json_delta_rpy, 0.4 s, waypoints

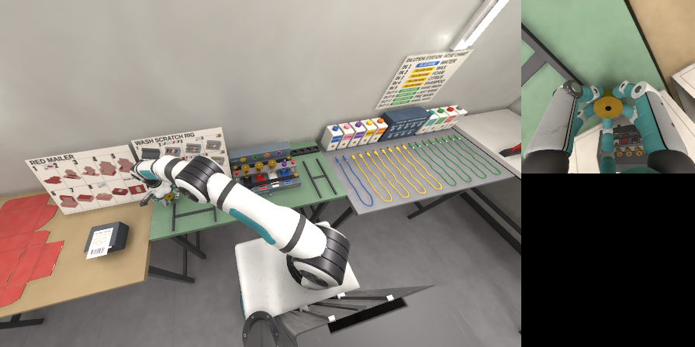R 546 526 23, 5 0 -100, 100 -2 5, 37, tips 0 -26 146, 24 -8 146, 16 22 145, -17 22 146, -25 -7 146. Base. Head -14 54. Camera 14 173 836, 56 -15 -81, -25 -97 0

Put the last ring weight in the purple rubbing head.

{"arm": {"position": {"x": -5.4, "y": -21.3, "z": 55.4}, "rotation": {"roll": 0.0, "pitch": 0.0, "yaw": 0.5}, "grip": 0.14, "thumb": {"thumb_x": 0.0, "thumb_y": 21.8, "thumb_z": -11.9}, "index": {"index_x": -29.2, "index_y": 10.1, "index_z": -19.5}, "middle": {"middle_x": -18.0, "middle_y": -24.7, "middle_z": -17.8}, "ring": {"ring_x": 19.6, "ring_y": -25.8, "ring_z": -19.3}, "little": {"little_x": 31.2, "little_y": 9.3, "little_z": -20.1}}, "base": {"forward": -0.2, "left": 0.0, "turn_left": 0.0}}
